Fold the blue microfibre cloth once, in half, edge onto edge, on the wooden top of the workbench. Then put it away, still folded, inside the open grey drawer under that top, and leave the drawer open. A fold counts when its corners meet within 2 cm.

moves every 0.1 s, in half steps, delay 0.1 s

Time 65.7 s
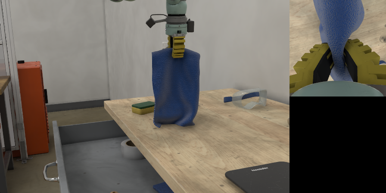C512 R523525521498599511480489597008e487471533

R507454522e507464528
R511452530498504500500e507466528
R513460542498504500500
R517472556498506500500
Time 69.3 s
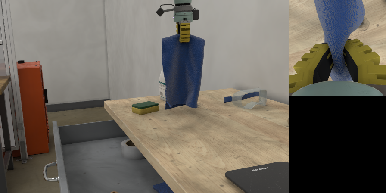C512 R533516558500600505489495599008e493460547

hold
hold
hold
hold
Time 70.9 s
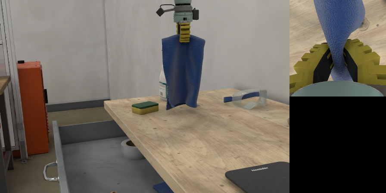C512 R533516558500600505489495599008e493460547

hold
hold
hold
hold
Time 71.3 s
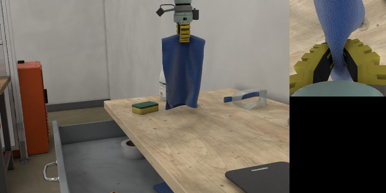C512 R533516558500600505489495599008e493460547

R500504488
R501506474502500500500
R499510460
R499510456502500500500
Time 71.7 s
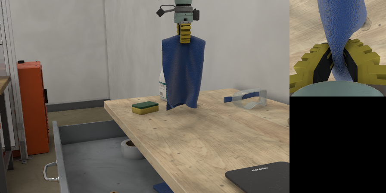C512 R533517553500600506489494599008e492462545

R499510452
R501506448
R501506446
R499508446
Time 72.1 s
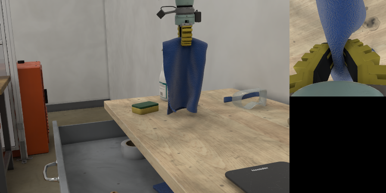C512 R533518543500600507489493599008e492464541

R499508446
R501508446
R501510448
R501512448496500500500
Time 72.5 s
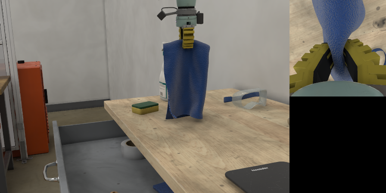C512 R533520532500600507489493599008e493466535

R499514448494500500500
R499516448494500500500
R499518450494502500500
R499518452
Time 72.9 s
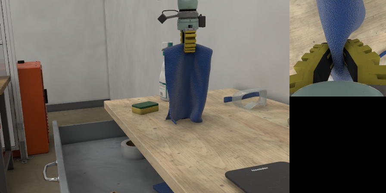C512 R533524521500600503489497599008e493469530

R501518458496500500500
R501516464496500500500
R501510478
R500502492
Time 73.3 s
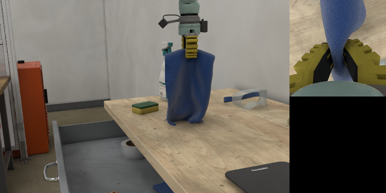C512 R533527514500600500489500599008e494470525

hold
hold
R500500500
hold
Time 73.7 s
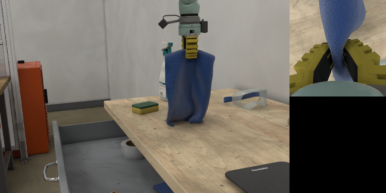C512 R533527514500600500489500599008e494470525

hold
hold
R482500490500488500500
R461500477500474500500
R441500467498464502500e462516517
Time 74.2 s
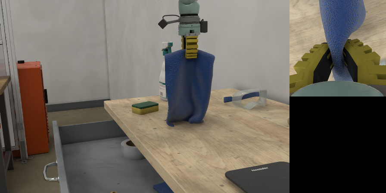C512 R531527513501600500484500599008e491472526

R431502462498458502500e458518513
R425502458500452502500e456516509
R421502456500446502500e458510509
R417500458500444502500e462502511
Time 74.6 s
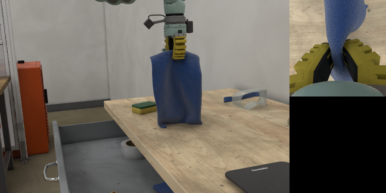C512 R517527505501600500455500589008e482475528

R417500456498444502500e468498509
R415502456498448504500e470498503
R415504458500450504500e468508493
R415506456500452502500e462518481
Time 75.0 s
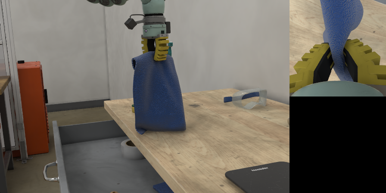C512 R500527496501600500426501567008e475475529

R417508454500454502500
R419512458500454502500
R419516466500452502500
R420522490500450502500
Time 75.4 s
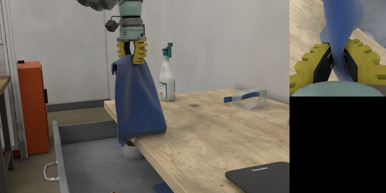C512 R484529487501600500408501540008e465481524

R424528514500452502500
R429536530500456500500e435518535
R437544543500460500500
R459544557500468500500
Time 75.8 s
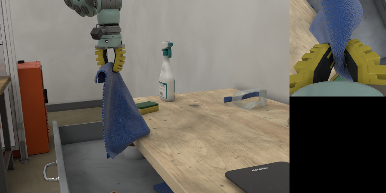C512 R469535490501600500400500508008e452485530

R482540568500474500500
R506530572500482500500
R516522568500486500500e481492546
R521514558500490500500
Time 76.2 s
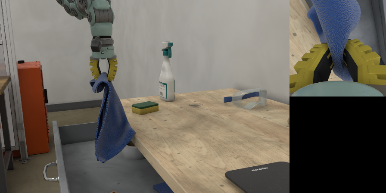C512 R466543504500600500400500491008e444485540

R519508544498494500490
R511504524
hold
R502500498
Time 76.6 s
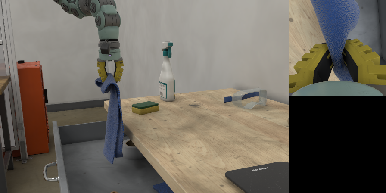C512 R469544512500600500401500488008e444484543

hold
R502498500500498500500
hold
R500500500
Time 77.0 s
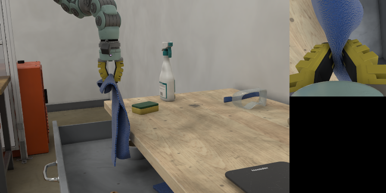C512 R469544512500600500401500487005e444484543

hold
hold
hold
hold
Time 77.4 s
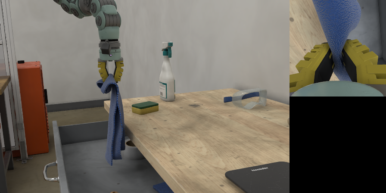C512 R469544512500600500401500487005e444484543

hold
hold
hold
hold
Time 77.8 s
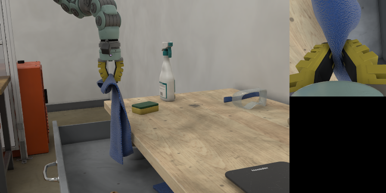C512 R469544512500600500401500487005e444484543

hold
hold
hold
hold
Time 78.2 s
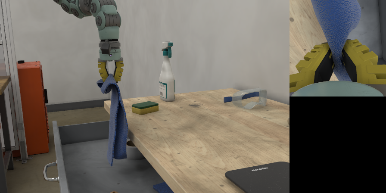C512 R469544512500600500401500487005e444484543

hold
hold
hold
hold
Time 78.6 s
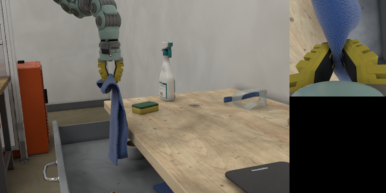C512 R469544512500600500401500487005e444484543

hold
hold
hold
hold
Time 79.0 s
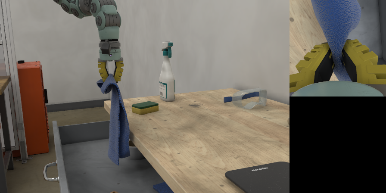C512 R469544512500600500401500487005e444484543

hold
hold
hold
hold
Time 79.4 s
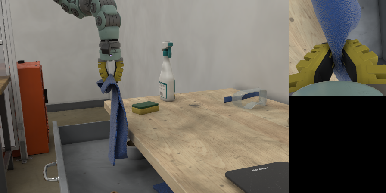C512 R469544512500600500401500487005e444484543

hold
hold
hold
hold
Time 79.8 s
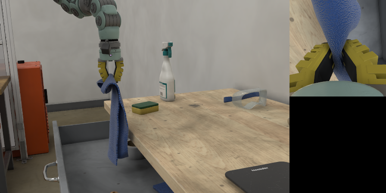C512 R469544512500600500401500487005e444484543

hold
hold
hold
hold
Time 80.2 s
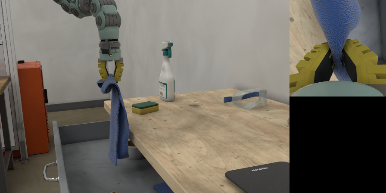C512 R469544512500600500401500487005e444484543

hold
hold
hold
hold
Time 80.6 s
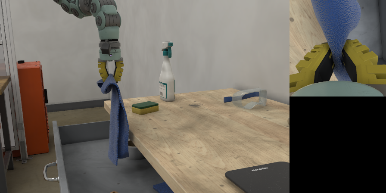C512 R469544512500600500401500487005e444484543

hold
hold
hold
hold
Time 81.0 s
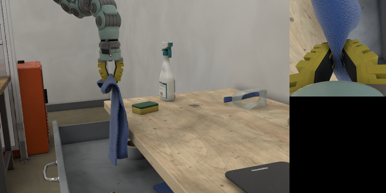C512 R469544512500600500401500487005e444484543

R516498508500498498500
R532498515502496498500
R546498521502496498500
R549500523500494496500
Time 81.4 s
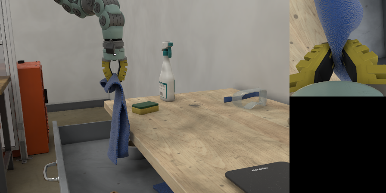C512 R475544514501600500401501486005e446484543

R555500529500494496500e532492513
R561498529502494496500
R565496530502494494500
R561500527502494494500
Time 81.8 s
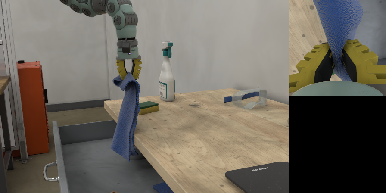C512 R487544520504600501402504482005e454483545

R565498528502494494500
R567498524500498494500
R567498526500506494500
R568498522500516492500
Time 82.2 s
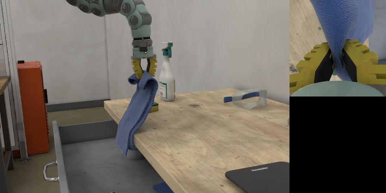C512 R500544525507600501402507482005e462482545

R565500524502520490500e542488503
R568498520502524490500
R568498518502526490500
R568498514500528490500
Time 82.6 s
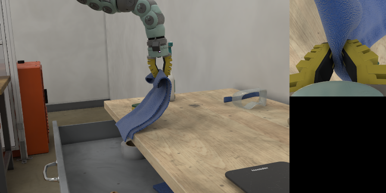C512 R514544529513599500401513497005e471480544

R562500503500532490500
R554500495500536490500
R544500491500538492500
R538500491498540492500
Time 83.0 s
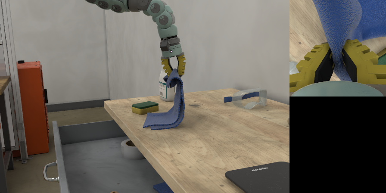C512 R526544529518598495404518520005e478480541

R536500489498542492500
R534502489498542492500
R532502487498540492500
R532502487498540494500
